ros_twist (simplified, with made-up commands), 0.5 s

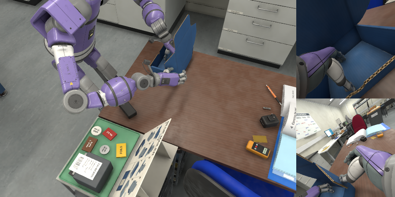R 503 17 890, 0 91 -42, 100 1 0, 44, tips 15 18 124, 21 77 125, 4 78 125, -12 79 122. L 417 191 756, 2 -1 -100, -99 17 -3, 90, tips 15 7 124, 21 -98 126, 4 -98 125, -13 -99 122. Base. Camera 768 -765 1771, -29 52 -80, 90 44 -4

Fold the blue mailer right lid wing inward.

right_twist: {linear: {x: -0.018, y: 0.057, z: 0.002}, angular: {x: 0.00, y: 0.00, z: 0.00}}
right_gripper: {position: 0.050}
right_thumb: {thumb_x: 0.002, thumb_y: -0.007, thumb_z: 0.002}
right_index: {index_x: 0.000, index_y: 0.000, index_z: 0.000}
right_middle: {middle_x: 0.000, middle_y: 0.000, middle_z: 0.000}
right_ring: {ring_x: 0.000, ring_y: 0.000, ring_z: 0.000}
left_twist: {linear: {x: 0.000, y: 0.000, z: 0.000}, angular: {x: 0.00, y: 0.00, z: 0.00}}
left_gripper: {position: 0.087}
left_thumb: {thumb_x: 0.000, thumb_y: 0.000, thumb_z: 0.000}
left_index: {index_x: 0.000, index_y: 0.000, index_z: 0.000}
left_middle: {middle_x: 0.000, middle_y: 0.000, middle_z: 0.000}
left_ring: {ring_x: 0.000, ring_y: 0.000, ring_z: 0.000}
cmd_vel: {linear: {x: 0.000, y: 0.000}, angular: {z: 0.000}}
